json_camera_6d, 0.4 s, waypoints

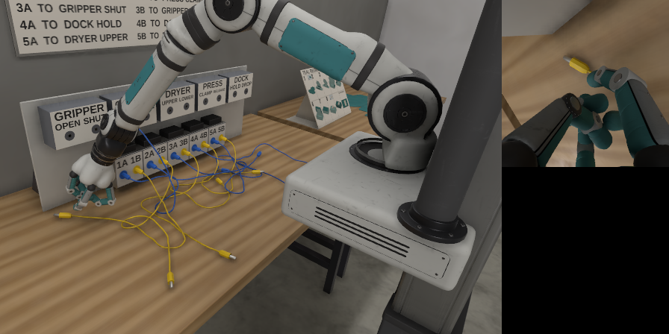R -458 90 933, -57 74 35, 70 66 -28, 32, tips 0 29 98, 16 -5 147, 16 22 108, -9 13 147, 14 5 119. Base. Camera 593, 9 -89 -45
{"arm": {"position": [-0.458, 0.090, 0.933], "rotation": [0.434, -0.083, 0.897, 0.697, 0.662, -0.276], "gripper": 0.032, "thumb": [0.000, 0.029, 0.098], "index": [0.016, -0.005, 0.147], "middle": [0.016, 0.022, 0.108], "ring": [-0.009, 0.013, 0.147], "little": [0.014, 0.005, 0.119]}, "base": [0.000, 0.000, 0.000]}

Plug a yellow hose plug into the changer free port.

{"arm": {"position": [-0.488, 0.108, 0.940], "rotation": [0.433, -0.080, 0.898, 0.698, 0.660, -0.278], "gripper": 0.031, "thumb": [0.000, 0.028, 0.100], "index": [0.016, -0.005, 0.147], "middle": [0.016, 0.022, 0.108], "ring": [-0.009, 0.013, 0.147], "little": [0.016, 0.005, 0.116]}, "base": [0.000, 0.000, 0.000]}
